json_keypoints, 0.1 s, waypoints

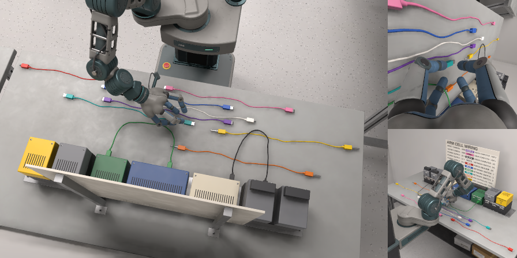R 465 26 58, 4 72 -69, 73 45 51, 39, tips 0 -29 157, 29 0 158, 0 29 158, -29 0 158. Base. Camera 927 152 1248, -33 -5 -94, -17 98 1
{"arm": {"points": [461.1, -60.9, 140.9, 443.6, 12.3, 42.8, 487.1, 39.0, 73.0], "thumb": [0.0, -29.2, 157.4], "index": [29.0, 0.0, 157.8], "middle": [0.0, 29.1, 157.7], "ring": [-29.4, 0.0, 157.6]}, "base": [0.0, 0.0, 0.000]}

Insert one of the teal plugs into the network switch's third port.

{"arm": {"points": [461.5, -53.0, 137.0, 444.3, 20.2, 39.0, 487.5, 46.8, 68.9], "index": [28.4, 0.0, 157.1], "middle": [0.0, 28.4, 157.1], "ring": [-29.8, 0.0, 157.4]}, "base": [-0.2, 0.0, -0.001]}
